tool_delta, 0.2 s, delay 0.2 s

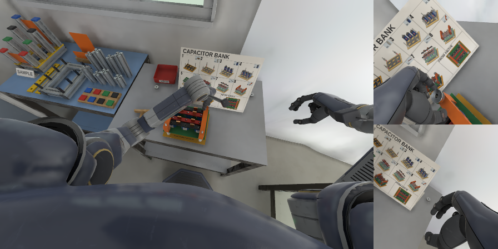R 388 378 231, -13 98 16, 11 -15 98, 35, tips 15 22 124, 24 71 126, 7 71 125, -10 41 65, -22 39 59. L 104 521 378, 0 100 -1, -52 0 -86, 26, tips 15 -19 125, 15 -76 126, 7 -44 74, -10 -40 66, -21 -39 59. Base. Head 12 63. Camera 660, 0 89 45, 100 0 0

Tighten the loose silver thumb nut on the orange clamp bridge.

R500500500500500500499t500500500i500500500r500500499l500500500 L507508500500500500499t500500500i501504499m500500500r500500499l500500500 B500500500 E499500
